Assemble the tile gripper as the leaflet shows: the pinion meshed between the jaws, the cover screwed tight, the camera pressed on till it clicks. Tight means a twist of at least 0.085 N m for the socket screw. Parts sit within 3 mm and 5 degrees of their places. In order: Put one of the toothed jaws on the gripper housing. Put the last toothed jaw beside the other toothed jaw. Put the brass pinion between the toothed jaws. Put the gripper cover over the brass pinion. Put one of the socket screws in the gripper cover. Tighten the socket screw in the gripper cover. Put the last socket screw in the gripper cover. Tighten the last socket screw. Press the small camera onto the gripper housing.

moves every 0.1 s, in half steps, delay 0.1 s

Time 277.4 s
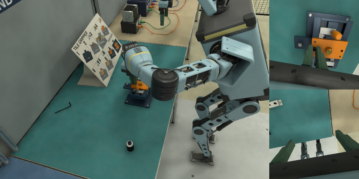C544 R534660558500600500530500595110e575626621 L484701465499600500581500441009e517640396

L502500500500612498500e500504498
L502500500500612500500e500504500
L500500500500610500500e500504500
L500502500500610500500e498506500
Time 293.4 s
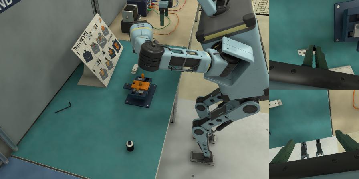C544 R534660558500600500530500595110e575625621 L499694504500600500446500416009e508630427

L539490436500418500500e521478436
L542496429500412500500e521486430
L540494430500412500500e526486431
L531494429500412500500e529488430
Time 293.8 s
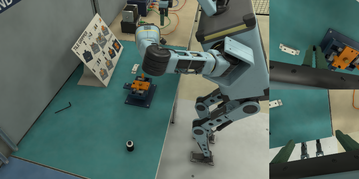C544 R534660558500600500530500595110e575625621 L509693487500600500515500401009e513626413

L523494427500410500500e533494429
L507488429500410500500e536496431
L493490430500410498500e535502435
L479488433500410500500e536506439
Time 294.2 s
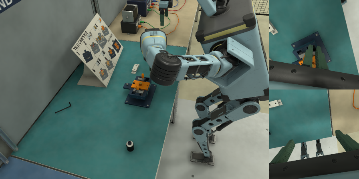C544 R534660558500600500530500595110e575625621 L509690472500600500574500432009e520625397

L469488435500414500500e535508445
L468492441500426500500
L471496453500440500500
L483516471498462500500
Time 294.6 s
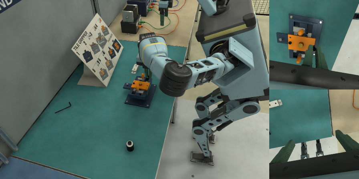C544 R534660558500600500530500595110e575625621 L503689460500600501597500478009e527628387

L493532485498482500500
L497532495500494500500
L500522500
L500514502
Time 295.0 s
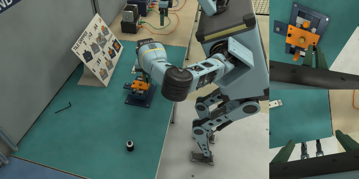C544 R534660558500600500530500595110e575625621 L503695459500600500598500482009e527631386

L500508502
hold
hold
hold
L500502500498500502500
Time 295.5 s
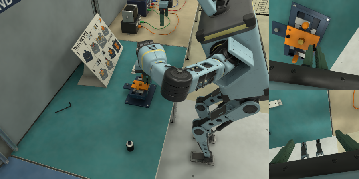C544 R534660558500600500530500595110e575625621 L503696459500600500598500482009e526631386

L498506500
L498508500498500502500
L498508500
L500510502
